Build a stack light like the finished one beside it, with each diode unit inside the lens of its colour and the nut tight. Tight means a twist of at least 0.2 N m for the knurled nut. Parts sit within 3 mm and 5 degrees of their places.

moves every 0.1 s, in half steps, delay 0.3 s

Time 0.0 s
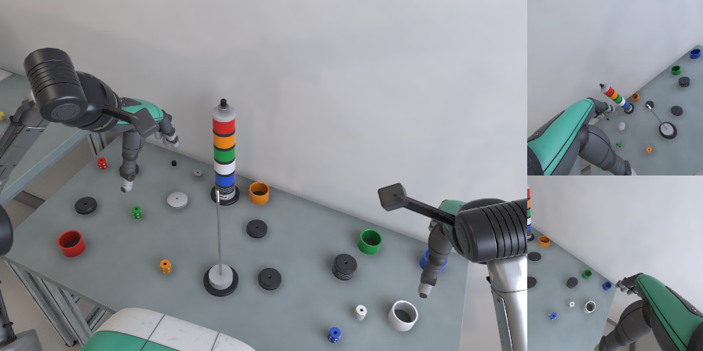C546 R565624330499600500545500589096t515488623i521606624m504606625r487607622l472604602e573642260 L459617367500600500455500411096t515512623i521394624m504394625r487393622l472396602e393633341

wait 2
Ri501500500r500489501l500498501
Ri502500500m501500500r500458494l502476507
Ri502500500m502500500r502437467l506446496
Rr503450448l507439468
Rl505462455
Rl501489465
Rl500500486
Rr500501495l501500495
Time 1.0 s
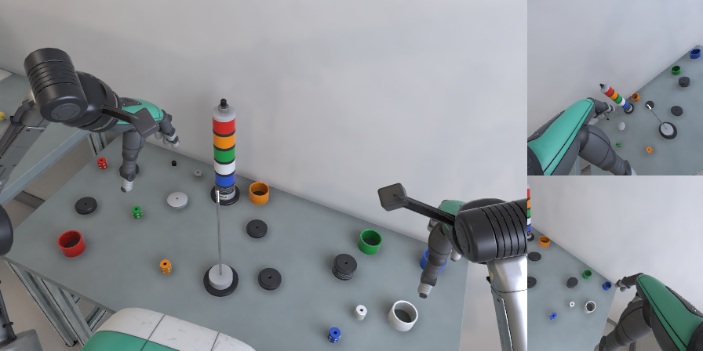C546 R565624330499600500545500589096t515488623i523605624m506606625r489543590l477549597e573642260 L459617367500600500455500411096t515512623i521394624m504394625r487393622l472396602e393633341

R499508506501500503500l501501497 L493502503499500497500
R496520514501498505500r500500498l501501499 L484506511495500492500
R496534526502496508500r500500499l500501499 L472512520494500487500
R498544538503494511500 L463516527492500481500
R499558548505492515500 L454520533490500478500
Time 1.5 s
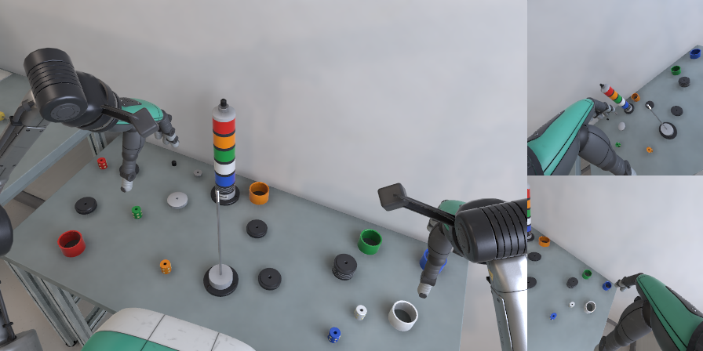C546 R565625330499600500545500589096t515488623i523606624m506606625r490540567l479538561e574643260 L459617367501600500455501411096t515512623i521394624m504394625r487393622l472396602e393633341

R497570556506492517500 L448522541486500473500
R498578562508492519500 L441526544485500470500
R497578563507492520500 L437528546485500470500
R497578563507490520500 L442526542487500471500
R497578563508490519500 L449522539489500475500
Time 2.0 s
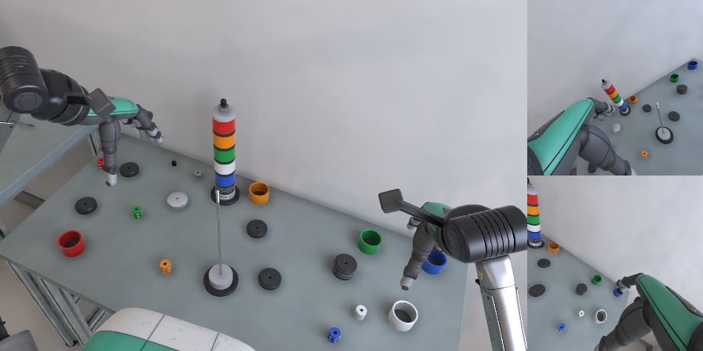C546 R564638341488599503540502592096t515488623i523606624m506606625r490540566l479539560e578651262 L449621375518598491455500411096t515512623i521394624m504394625r487393622l472396602e382643344

R498580562508492519500 L457518533491500480500
R499580560507492520500 L466516526491500483500
R499582560507492520500 L473512519494500487500
R498584562508490519500e503542514 L480510514495500490500
R498576557508492519500 L488506509
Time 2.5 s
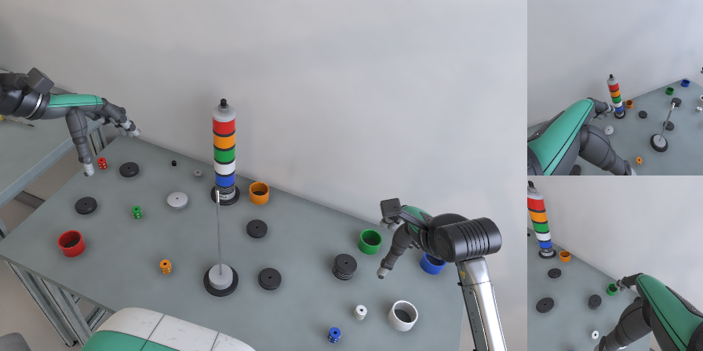C546 R563659358471595507532503595096t515488623i523606624m506606625r490540566l479539560e582664265 L436627386540589480455501411096t515512623i521394624m504394625r487393622l472396602e371656344

R498566550507494516500
R499552541506494513500
R497542536504494512500
R497532528504496509500
R498526522503498507500
